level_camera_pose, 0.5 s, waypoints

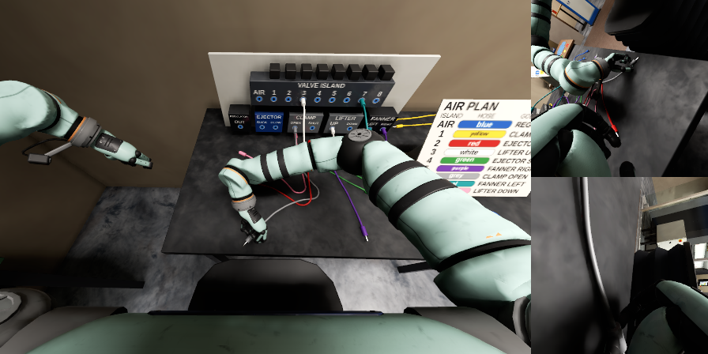R -43 542 131, -30 87 -40, 80 0 -61, 6, tips 14 25 90, 15 50 92, 6 37 54. L -331 382 281, -5 98 21, -98 -8 17, 11, tips 14 -23 90, 14 -56 91, 5 -36 62. Base. Head 0 52. Camera 544, 0 84 54, 100 0 0
R489635283470587460580500439006t500500500i500500500m500500500 L417596320495598521402492517011t500500500i500500500m500500500 B500500500 E500500

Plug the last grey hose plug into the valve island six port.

R489636283470587460580500439007t500501500i499504500m500500505 L417596320495598521402492517010
